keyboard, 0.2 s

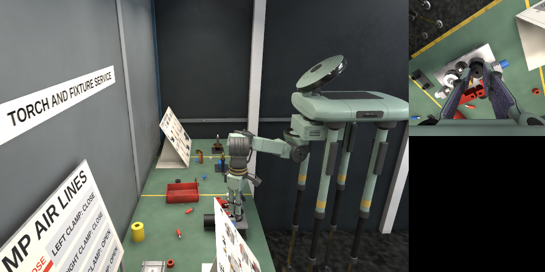R 115 608 855, 0 100 0, -47 1 -88, 25. Base. Camera 730, 0 35 94, 100 1 0

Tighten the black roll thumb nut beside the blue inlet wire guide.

> e24 x6
